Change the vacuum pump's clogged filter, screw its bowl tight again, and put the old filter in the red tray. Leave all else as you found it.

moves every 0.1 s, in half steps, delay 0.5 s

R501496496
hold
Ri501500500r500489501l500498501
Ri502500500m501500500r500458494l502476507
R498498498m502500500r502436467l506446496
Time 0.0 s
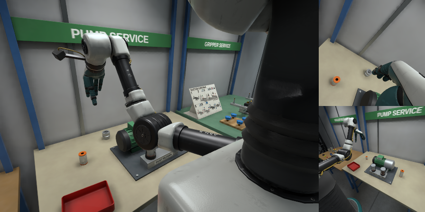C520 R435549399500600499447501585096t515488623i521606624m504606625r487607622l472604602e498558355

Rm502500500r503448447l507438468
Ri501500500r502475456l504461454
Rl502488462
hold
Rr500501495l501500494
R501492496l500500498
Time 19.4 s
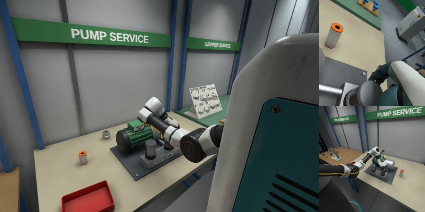C520 R519615442499600500586501551049t519515625i523578625m505579625r490540560l479540554e538578361

R502498498502384500500t502533492r500501499
R502498500500384500500
R502500500500384500500
R502500500500386502500i497485497r499501499l500501499
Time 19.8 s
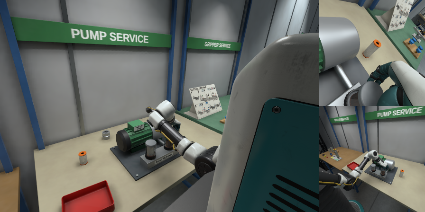C520 R518615442500600499525501597049t514514625i524577625m506579625r490541558l479540552e553589352

R502500500500386502500
R502500502498386502500
R502500502498386502500
R502500502500388502500
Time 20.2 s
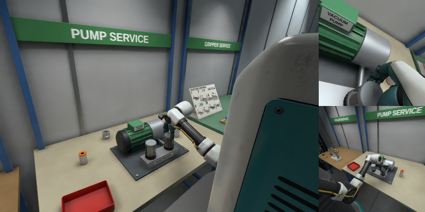C520 R518615441501600500448500586049t515514625i525577625m506578625r490542557l478541551e572590357

R501500504500390502500
R501500504498392500500
R499500504498406500500
R500500502498422500500
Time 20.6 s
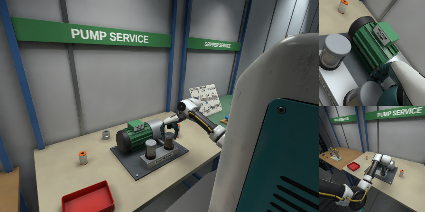C520 R518615441501600500406501533049t516514625i524577625m506578625r490542556l478542550e580584367

R500500502500432500500t496532492i498483497r500501500
R500500502500442500500
R498500502498464500500
R498500500
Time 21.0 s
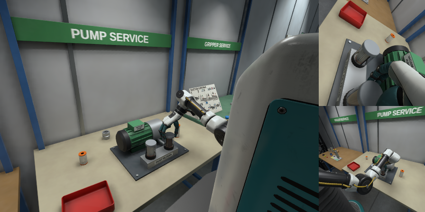C520 R519614441500600501408500460049t518514625i525578625m506578625r490542556l478542550e570572380

hold
hold
R500498500t497528493i497484497m501485496
Rt498513498i499493499m500493499
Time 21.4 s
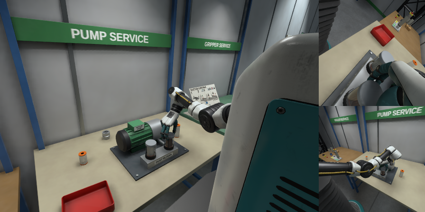C520 R519614442499600500435500424049t518515625i525578625m506579625r490543556l478542550e553557388

R500498500500506500500t500499500i500501500m499500500
R500498500500516500500t500497500i500502500m499502500
R500498500500538498500t500495500i500504500m500504500
R500496498500560498500t499492500i499507500m500507500r500499502l500499501
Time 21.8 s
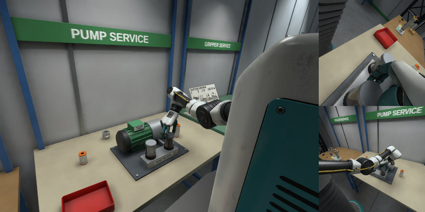C520 R519614442500600500436500423049t517515624i525578625m506579625r490543556l478542550e553557388

R503496496500582500500t499494500i498506500m501506500r500500504l501498505
R503494495500594502500t499497500i498503500m500502500r500499504l500498504
R502496492500602502500t499500500i499499500r500498506l501499506
R499496494500606502500t499501500m500498500r500498505
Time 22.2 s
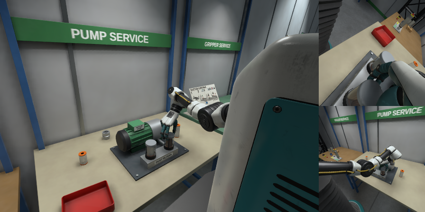C520 R519615442500600500428500431055t517512624i526582625m505582626r490543556l478542550e557561386

R499498496500610502500r500499504l501499504
R498496498500610502500r500500502l500500502
R497498495500612500500r500500502
R498498498500614500500l500500501
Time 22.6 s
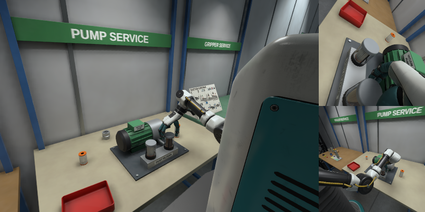C520 R519614442501600501401501485065t516507624i524587625m506587626r490542561l478540555e575575377

R498498498500616500500
R500498498500618498500
R498498498500618498500
R498498498500618498500
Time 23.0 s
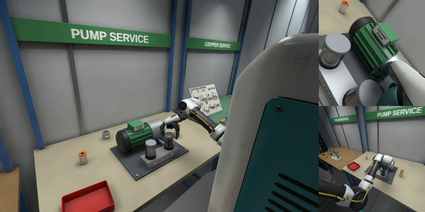C520 R519614442500600500418500557063t515508624i524586625m506585626r490541565l478539559e580585364

R498498498499618496500
R498498498499616496500
R498498498498616498500
R498498498498618498500
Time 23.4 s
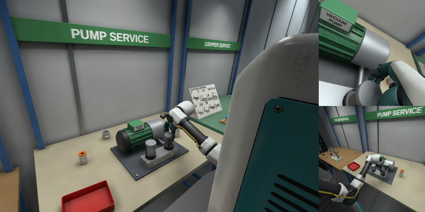C520 R519614442499600500474500597063t515508624i524586625m506585626r490540566l478539560e569591355

R500496498498618498500
R499494496498614498500
R501494496498600498500
R501494494498560498500
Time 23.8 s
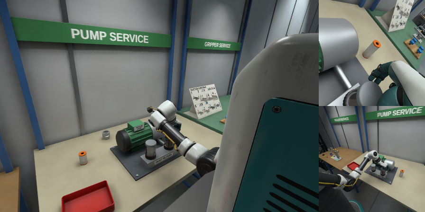C520 R519614442499600500552501586063t515508624i524586625m506585626r490540566l478539560e549588353

hold
R501494494
hold
R500496498t500502500i500498500m500497500
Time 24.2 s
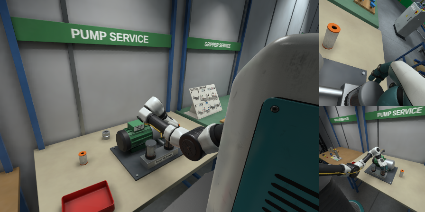C520 R519615442499600500597501523063t515508624i524586625m506585626r490540566l478539560e536574364

Rt500505500i500495500m500495500
R500498498500498500500m500495500
R500496498500496500500t500504500i500495500m500495500
Rt500504500i500495500m500495500
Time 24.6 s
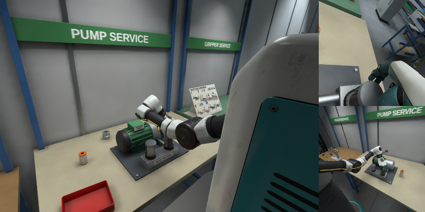C520 R519614442500600500600500506063t515508624i524586625m506585626r490540566l478539560e532567370

R498496498500496500500t499499500i500495500m500499500
Ri500495500
R499496496502494500500t500507500i499497500m500495499
R499496496502492500500t501520497i499491498m500489497r500500497l501500498
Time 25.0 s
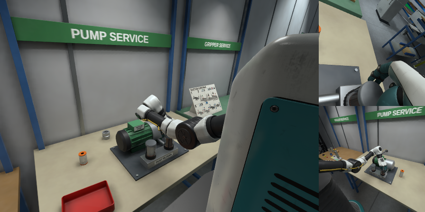C520 R519615442500600500600500506055t515511625i524581625m506581626r490540566l478539560e532567370

R499496496500474500500t502532493i498486497m500484495
R498496498500450500500t502532493i499484497r500500497l501500497
R500496498500422500500t501532492i499482497m500482495r500500497l501500497
R501496496500400500500
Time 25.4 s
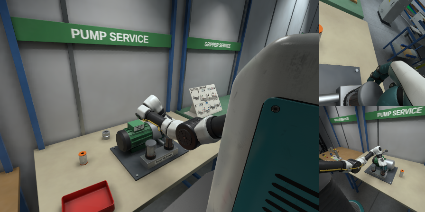C520 R519614442500600500600500509053t515511625i524578626m506580626r490540566l478539560e532568369

R501496496502388500500r500500497l500500498
R501498496502382500500r500500497l500500498
R501498496500382500500
R502498498500382498500t501533492r500501497l500501498
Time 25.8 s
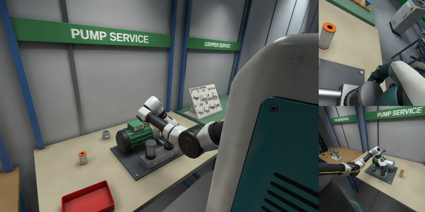C520 R519614442500600500594500533049t516514624i524577625m506579625r490540563l479539557e535572366

R502498498500384500500
R502498498500382500500
R502498498500382500500i497484497m499484496r500501499l500501499
R502498498500382502500
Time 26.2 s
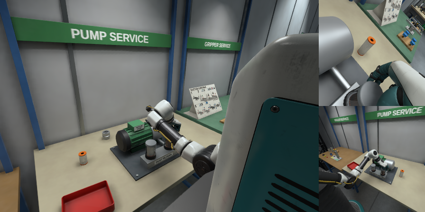C520 R519614442499600500545500589049t516513624i525576625m506578625r490540560l479539554e546586354

R504498499500384502500
R504500499500386502500t499533492r499501499l500501499
R504500501498388500500
R504500501498388500500
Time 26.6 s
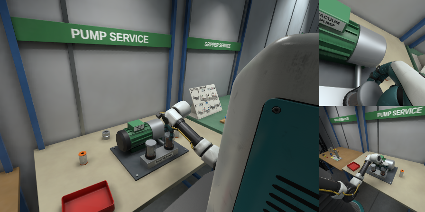C520 R518614442501600500457500590049t517513624i525576625m506577625r490541557l478540552e569590356

R504500503498388500500t497532492r500501499
R505500503498388500500
R504500503498396500500
R503500505498412500500
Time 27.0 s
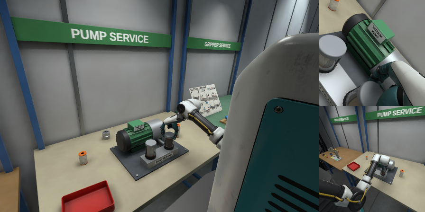C520 R518614441500600501409500542049t518513624i524577626m505578625r490542557l478541551e580585365

R503500505498426500500
R502500502500434498500t496531492
R502500502500456498500
hold
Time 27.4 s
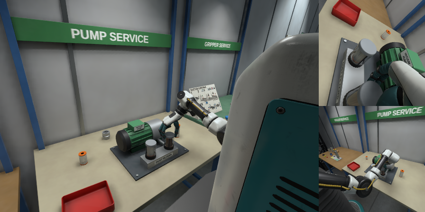C520 R519614441500600501409500459049t518514624i524577626m505578625r490543556l478542551e568571381

Rt495530493i498481496m501482495
R500500502500500498500
R500500502
hold
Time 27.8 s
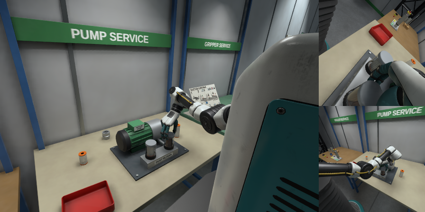C520 R519614441499600501433500426049t517515624i524578626m505579626r490543556l478542551e557561387

Rt498517498i499490499m499489498
R500498502t500502500i500499500m500499500
R500496502500504498500t500498500i500502500m500502500
R500498502500510498500t500496500i499504500m500504500
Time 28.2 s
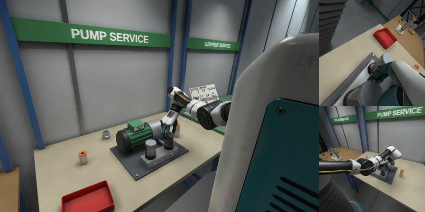C520 R519614441499600500436500423049t516515624i525577626m507579626r490543556l478542551e553557388

R500498502500524498500t499491500i499507500m500507500r500499502l500499501
R502496498498548500500t499493500i498507500m499507500r500498504l500498504
R503496495500570500500t499497500m499502500l501497504
R504496493500588500500i499500500r500499506l501499505
R502494492500600502500t500502500
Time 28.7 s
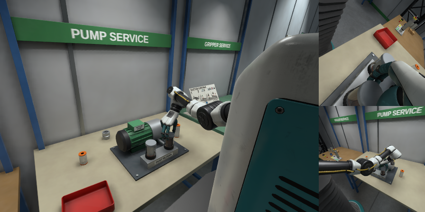C520 R519614442499600500436500423052t516513624i525580626m507581626r490543556l478542551e554558388

R499494494500606502500r500500504l501500503
R497496495500610502500t500501500l500500502
R496498497500610502500r500500502l500500502
R498498498500610502500
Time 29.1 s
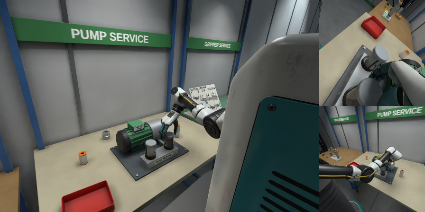C520 R519614443501600501413501451066t515506624i524588626m506587626r490541560l478539555e568570381

R498498498500614500500
R498498498500616498500r500499501
R498498498500618498500
R498498498500618498500
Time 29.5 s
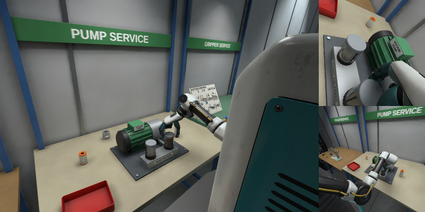C520 R519614442501600500401501513063t515508624i523586626m506586626r490541564l479539558e580579372

R498498498500618498500
R498498498501618496500
R498498498501616496500
R498498498499616496500
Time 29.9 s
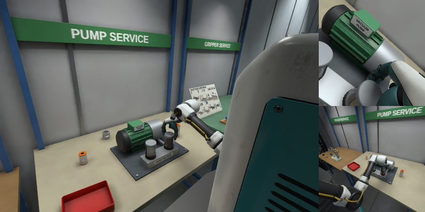C520 R519614442499600499438500579063t515508624i523586626m506586626r490541565l478539559e576589359

R498498498498618498500
R498496498498618498500
R498496498498616498500
R499494496498612498500
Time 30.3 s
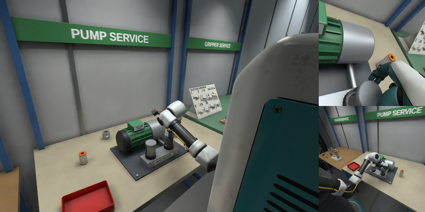C520 R519614442499600500524500597063t515508624i523586626m506586626r490540566l478539559e552589353

R501492494498580498500
R503492495500540498500
hold
R501496496
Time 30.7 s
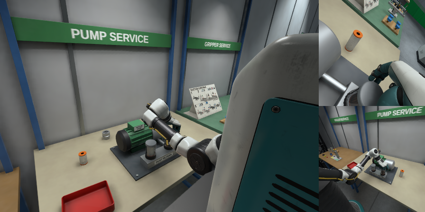C520 R519614442499600500587501550063t515508624i523586626m506586626r490540566l478539559e537576363

hold
hold
hold
R498496498500498500500t500502500i500499500m500497500
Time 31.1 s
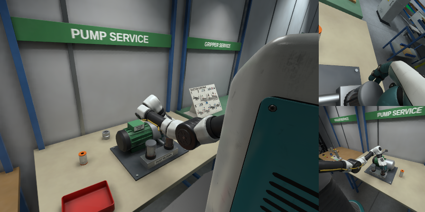C520 R519614442500600500600500505063t515508624i523586626m506586626r490540566l478539559e532567370

R500496498500496500500t500505500i500496500m500495500
R500496498500496500500m500495500
R501496496500496500500t500505500i500496500m500494500
Rt500499500i500496500m500494500
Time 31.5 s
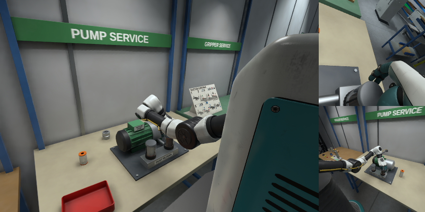C520 R519614442500600500600500505063t515508624i523586626m506586626r490540566l478539559e532567370

R501498496500496500500i500496500m500498500
R498496498500494500500i500495500m500500499
R498496498500488500500i500495500
R498496498500466500500i500494500
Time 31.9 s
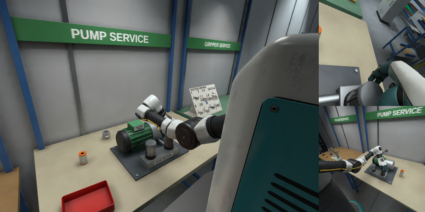C520 R519614442500600500600500508055t515511624i523582626m506581626r490540566l478539559e532567369

R499496496500442500500t500512499i500494499m500493499r500500499
R499498496500416502500t501524497i499489498m500488498r500500497l501500498
R499498496500396502500t502533493i499484496m500484496
R501496496502386500500r500500497l501501497
